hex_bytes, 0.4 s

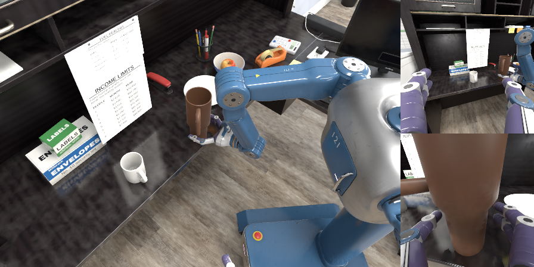R 3 941 748, -87 12 48, 49 0 87, 96, tips 0 -56 146, 12 57 147, -12 57 147. L 3 682 133, -57 6 82, 82 10 56, 126, tips 0 75 145, 12 -74 147, -12 -74 147. Camera 1000, 1 80 61, 100 -1 0

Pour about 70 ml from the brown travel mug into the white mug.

82E80899B8069137F85118008348068007CF8008007C67FF800800800800800800000800800800800800800800800800
